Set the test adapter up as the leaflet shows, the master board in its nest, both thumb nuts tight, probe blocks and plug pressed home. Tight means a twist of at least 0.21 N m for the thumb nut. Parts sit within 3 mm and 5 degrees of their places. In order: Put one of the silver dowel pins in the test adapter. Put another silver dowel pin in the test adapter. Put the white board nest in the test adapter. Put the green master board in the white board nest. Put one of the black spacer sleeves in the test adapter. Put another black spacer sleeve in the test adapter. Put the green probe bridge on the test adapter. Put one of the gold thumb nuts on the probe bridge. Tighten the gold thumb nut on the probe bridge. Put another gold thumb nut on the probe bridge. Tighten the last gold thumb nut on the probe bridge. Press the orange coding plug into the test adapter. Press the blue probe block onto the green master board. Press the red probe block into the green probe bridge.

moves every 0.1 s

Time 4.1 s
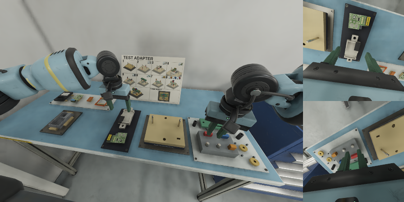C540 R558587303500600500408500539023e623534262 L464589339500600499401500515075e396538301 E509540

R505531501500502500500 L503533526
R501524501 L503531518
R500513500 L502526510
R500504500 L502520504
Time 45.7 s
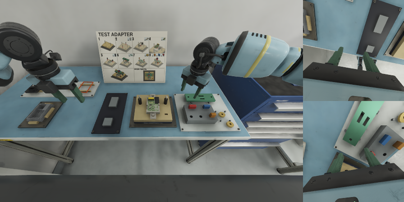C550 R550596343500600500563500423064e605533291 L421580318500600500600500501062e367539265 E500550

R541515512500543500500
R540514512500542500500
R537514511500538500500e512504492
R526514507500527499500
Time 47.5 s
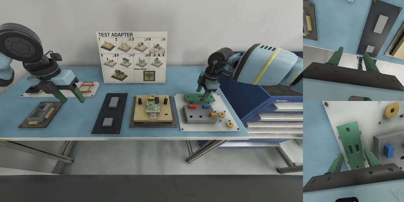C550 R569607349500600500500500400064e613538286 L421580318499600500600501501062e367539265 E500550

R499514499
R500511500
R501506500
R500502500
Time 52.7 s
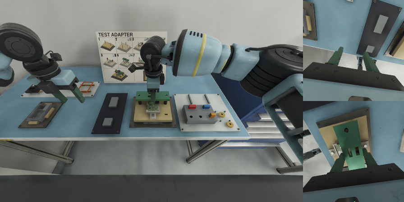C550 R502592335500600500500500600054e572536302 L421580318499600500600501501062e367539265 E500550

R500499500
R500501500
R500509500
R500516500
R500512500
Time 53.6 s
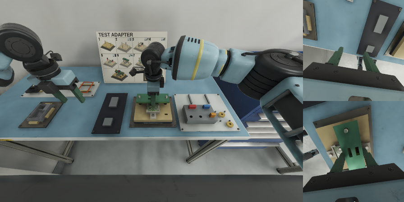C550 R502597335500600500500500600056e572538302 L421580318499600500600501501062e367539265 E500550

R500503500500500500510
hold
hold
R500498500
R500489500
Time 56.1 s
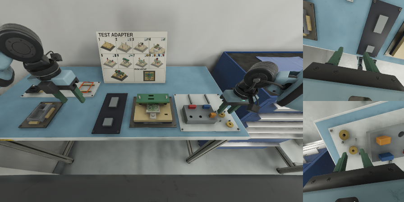C550 R590607321500600499400500500040e636545260 L421580318499600500600501501062e367539265 E500550

hold
hold
hold
R500505500501500499500
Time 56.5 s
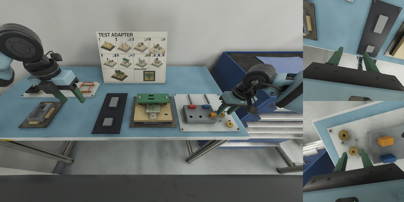C550 R590608321500600500400500500040e636545260 L421580318499600500600501501062e367539265 E500550

R500510500
R500512500
R500510501
R501506500
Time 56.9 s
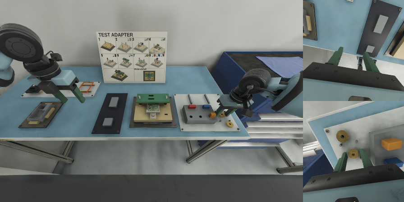C550 R590613321500600500400500500040e636546260 L421580318499600500600501501062e367539265 E500550

hold
hold
R500500500500500500460
hold
hold
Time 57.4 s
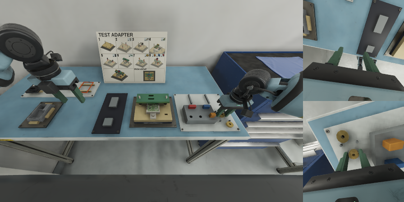C550 R590613321501600500400501500030e636547260 L421580318499600500600501501062e367539265 E500550

hold
R500499500
R499495500
R499491501
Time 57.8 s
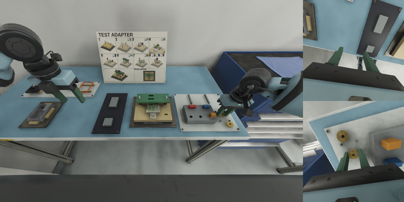C550 R590611321501600500400501500029e636546260 L421580318499600500600501501062e367539265 E500550

R500493501
R500497500
hold
hold
R500490500
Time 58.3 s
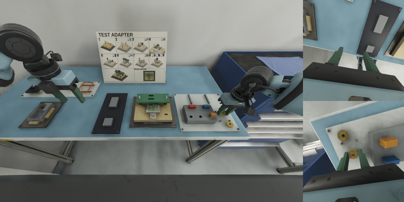C550 R590610321501600500400501500029e636546260 L421580318499600500600501501062e367539265 E500550

R500478500
R499464500e501486499
R494456500500499500500
R477462502500495500500
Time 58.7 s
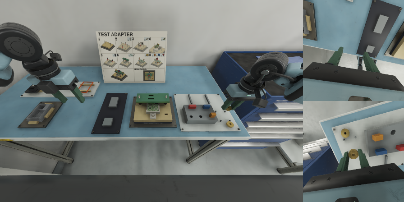C550 R589595321500600501400500500029e636540260 L421580317499600500600501501062e367539265 E500550

R459475505499490500500
R448488507499487500500
R444495508500487500500e472493536
R442498508500486500500e468493536
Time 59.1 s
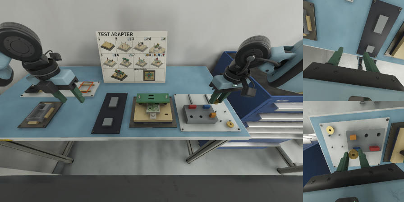C550 R568588323501600500402501482029e626537273 L421579317499600500600501501062e367539265 E500550

R441497508500486501500e463495536
R439498507500486501500e460496534
R440499507500486500500
R440497508500486500500
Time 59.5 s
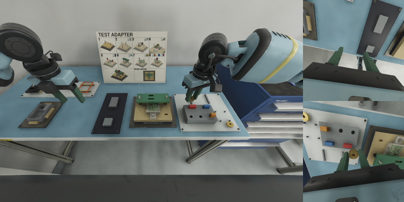C550 R541588327501600500408500462029e608535289 L421580318499600500600501501062e367539265 E500550

R440497509500487501500
R439497509501487501500
R440498508501486500500e447496518
R441497508500486500500e445495514
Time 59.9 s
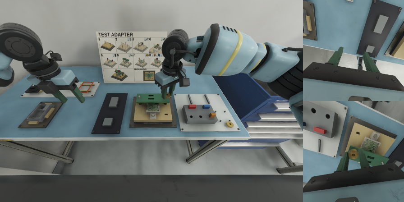C550 R515586331500600500418500443029e585535300 L421580318499600500600501501062e367539265 E500550

R442497509500486500500
R445497508501487500500
R450498506501488501500
R465503504501492501500
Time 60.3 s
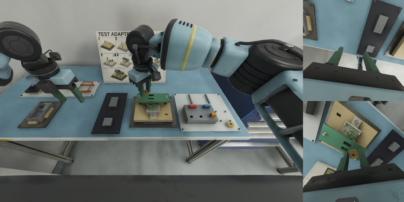C550 R490585334501600499431500428029e560534302 L422579317499600500600501501062e367539265 E500550

R481507503501496500500
R493506502500498500500
hold
hold
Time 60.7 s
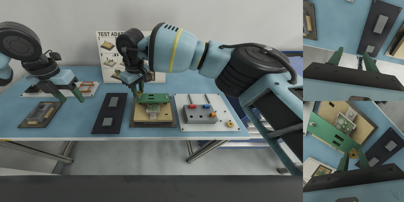C550 R485587335501600499434500425029e555535302 L421579317499600500600501501062e367539265 E500550

hold
hold
hold
R501500500
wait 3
R500501499
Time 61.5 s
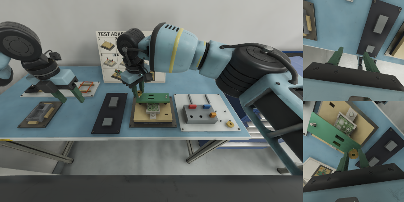C550 R485587335501600499434500425029e555535302 L421579317499600500600501501062e367539265 E500550

R500504499
R500507499
R500509499
R500508500
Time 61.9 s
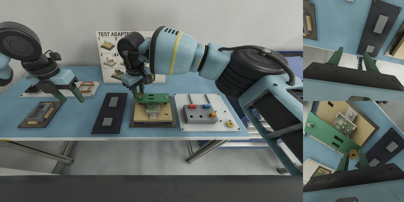C550 R485590334500600500434500425029e555536302 L421579317499600500600501501062e367539265 E500550

R500506500
hold
hold
hold
R500502500500524500500
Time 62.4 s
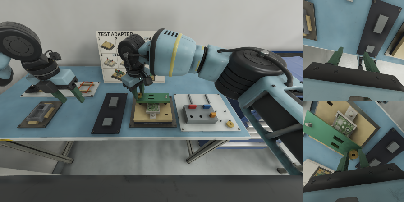C550 R485591334500600500434500425029e555537302 L421579317499600500600501501062e367539265 E500550

R500502500500548500500
R500503500500556500500
R500503500500557500500
R500503500500558500500
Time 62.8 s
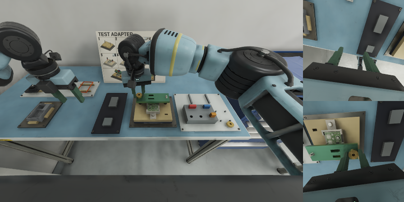C550 R485591335500600499400500493029e555537302 L421579317499600500600501501062e367539265 E500550

R500503500500558500500e500496500
R500503500500558500500
R500503500500558500500
R500503500500558500500
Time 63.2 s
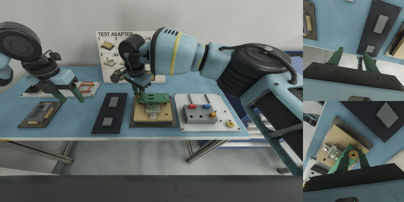C550 R485591335500600500431500572029e556535302 L421579317499600500600501501062e367539265 E500550

R500503500500558499500
R500503500500558499500
R500503500500558500500
R500503500500558500500
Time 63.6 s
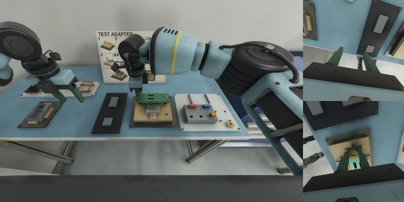C550 R486591335500600500510500599029e556534302 L421579317499600500600501501062e367539265 E500550

R500503500500558499500
R500503500500558500500
R500503500500558500500e499494499
R500503500500557500500
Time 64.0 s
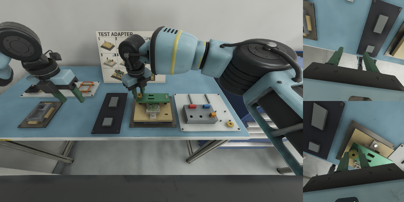C550 R486591335500600500583500556029e555533302 L421580318499600500600501501062e367539265 E500550

R500503500500557500500
R500503500499558500500
R500503500499558500500
R501503500500557499500
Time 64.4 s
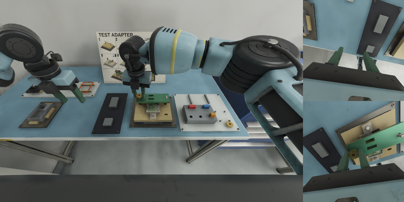C550 R485592335500600500596500472029e555531302 L421580318499600500600501501062e367539265 E500550

R501503500500557499500
R500503500500557500500
R500503500500558500500e498493499
R500503500499558500500
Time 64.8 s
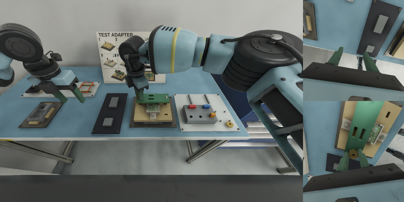C550 R485591334500600500541500409029e554528301 L421580318499600500600501501062e367539265 E500550

R500503500499554500500
R500503500500533500500
R500503500500511500500
hold
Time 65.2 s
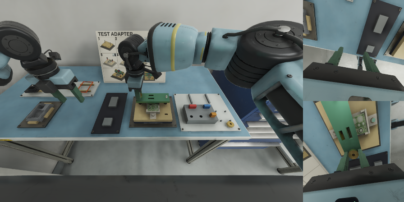C550 R485591334500600500491500400029e554526301 L421579317499600500600501501062e367538265 E500550

hold
R500503500500500500515
R500503500500500500508
hold
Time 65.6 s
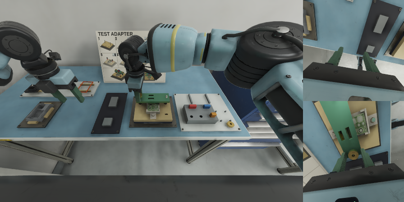C550 R485591334500600500491500400044e554526301 L421579317499600500600501501062e367538265 E500550

hold
hold
hold
R500500500500488500500
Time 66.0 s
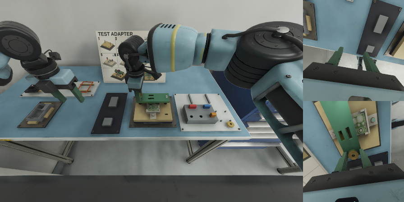C550 R485591334500600500494500400037e554526301 L421579317499600500600501501062e367538265 E500550

R500500500500465500500
R500500500499449500500
R500500500500445500500
R500500500500445500500
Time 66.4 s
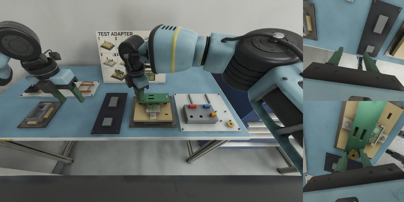C550 R485591334500600500563500422037e555529301 L421579317499600500600501501062e367538265 E500550

R501500500500445500500
R500500500500444500500
R500500500500444500500
R500500500500444500500
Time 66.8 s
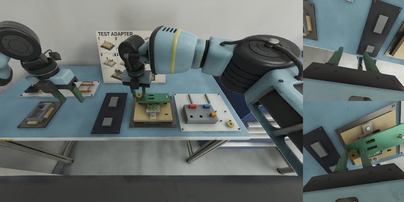C550 R486591334500600499600500496037e555531302 L421579317499600500600501501062e367538265 E500550

R500500501500445500500e501501499
R500500500500445500500
R500500500500445500500
R500502500500444500500
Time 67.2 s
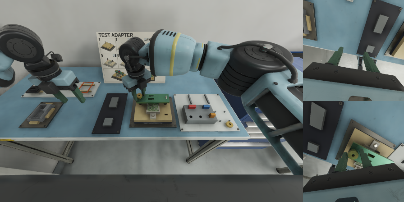C550 R486593335501600500570500572037e555534302 L421581318499600500600501501062e367539265 E500550

R500499500500444501500
R500499500500445501500
R500499500500445500500
R499500500500444500500
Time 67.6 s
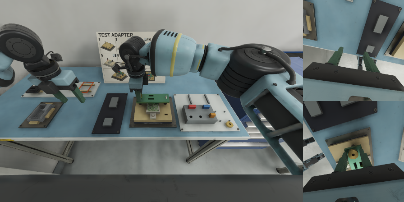C550 R486592335500600500492500600037e556535302 L421580318499600500600501501062e367539265 E500550

R499501500500444500500
R500500500500445500500
R500499500500445500500
R500500500500445500500
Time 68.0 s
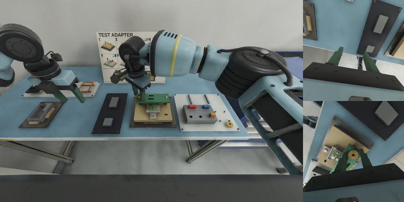C550 R485592335500600500420500560037e555537303 L421580318499600500600501501062e367539265 E500550

R500501500500445500500
R500500500500444500500
R500500500500444500500
R500500499500445500500
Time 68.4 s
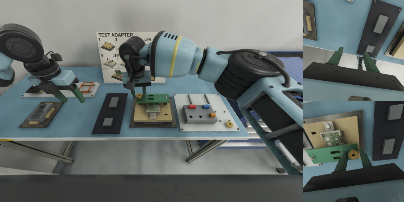C550 R485592335500600500402500480037e556538303 L421580318499600500600501501062e367539265 E500550

R500500499500445500500
R500499500500457500463
R500500501500480500500
hold
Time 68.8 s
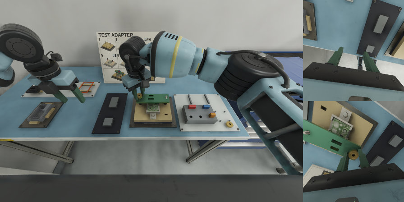C550 R485592335500600500423500436029e556539303 L421580318499600500600501501062e367539265 E500550

R500500500
R500500500500513500500
R500500500500535500500
R500500500500550500500e499495500
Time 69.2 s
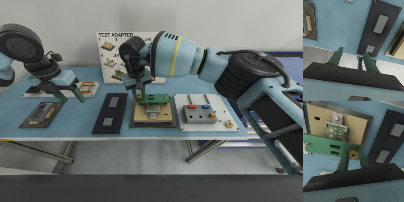C550 R485592335500600500406500466029e556539303 L421581318499600500600501501062e367539265 E500550

R500500500500555500500e499494500
R500500500500556500500
R500500500500556500500
R500500500500556500500
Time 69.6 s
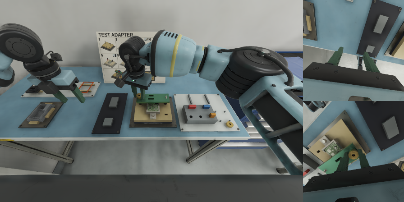C550 R485592335500600500413500548029e556537302 L421580318499600500600501501062e367539265 E500550

R500500500500556500500
R500500500500556500500
R501500500500556500500
R501500500500555500500
